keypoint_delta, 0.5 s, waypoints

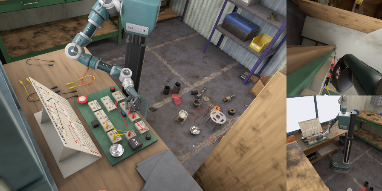R 57 952 726, -30 40 -87, 94 -4 -34, 0, tips 20 42 104, 19 51 107, 7 45 63, -10 43 56, -22 42 51. Base. Camera 1791, 10 74 67, 99 -14 0

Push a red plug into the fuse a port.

R498500498491500503509499496t498487503i498512501m500499509r500499507l501498507 B500500500
